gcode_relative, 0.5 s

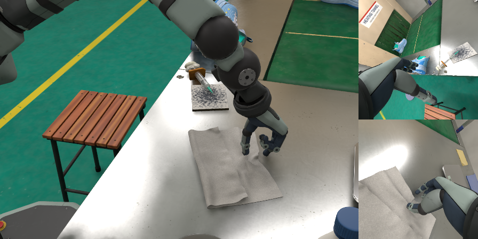R 509 -442 20, -25 6 -97, 94 -23 -26, 18, tips 13 18 104, 13 61 105, 6 37 63, -9 34 55. L 434 -49 235, 0 0 -100, -100 0 0, 81, tips 13 10 103, 18 -89 104, 3 -89 105, -11 -90 102. Camera 130 -946 543, 32 75 -58, 90 -43 -5

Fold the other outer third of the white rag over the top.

T1 G91 G1 X0.7 Y-0.4 Z-1.9 A0.0 B0.0 C0.0 S18.5
